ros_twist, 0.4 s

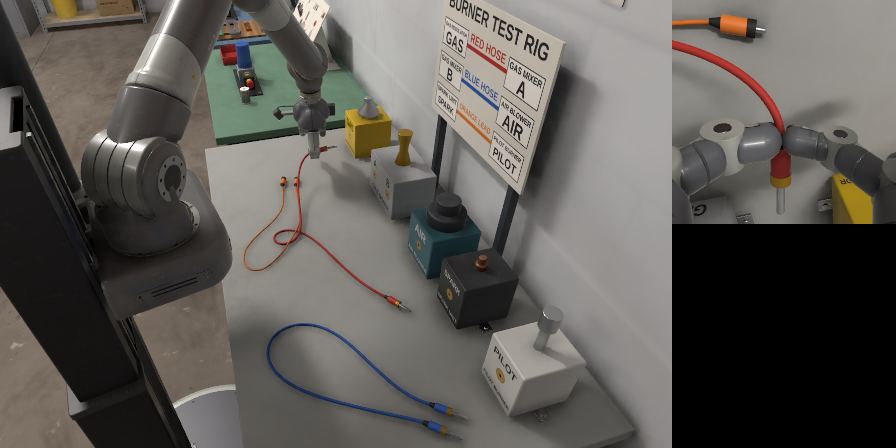R 543 428 91, 7 11 -99, 38 92 12, 0, tips 0 -14 158, 30 102 174, 0 9 160, -30 94 177. Base. Camera 60 -673 804, 34 69 -64, 89 -46 -2

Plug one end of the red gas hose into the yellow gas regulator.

twist: {linear: {x: 0.067, y: 0.218, z: -0.017}, angular: {x: 0.01, y: -0.02, z: 0.36}}
gripper: {position: 0.000}
thumb: {thumb_x: 0.000, thumb_y: 0.003, thumb_z: 0.001}
index: {index_x: 0.000, index_y: 0.000, index_z: 0.000}
middle: {middle_x: 0.000, middle_y: 0.000, middle_z: 0.000}
ring: {ring_x: 0.000, ring_y: 0.000, ring_z: 0.000}
cmd_vel: {linear: {x: 0.000, y: 0.000}, angular: {z: 0.000}}
